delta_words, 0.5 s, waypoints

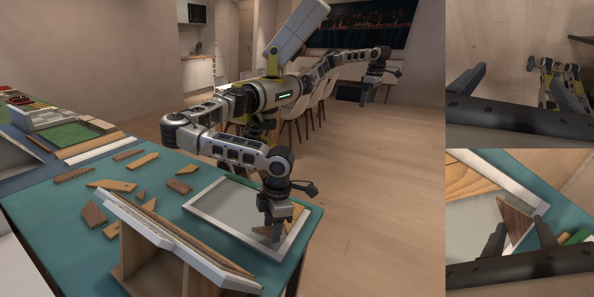R 127 466 459, 0 100 0, 15 0 -99, 48. L 668 280 1054, 0 100 0, -75 0 -66, 110. Base. Camera 531, 0 44 90, 100 1 0

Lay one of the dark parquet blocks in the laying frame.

R left 2 down 13 near 1 tipaway 0 close 5 L right 0 B500500500
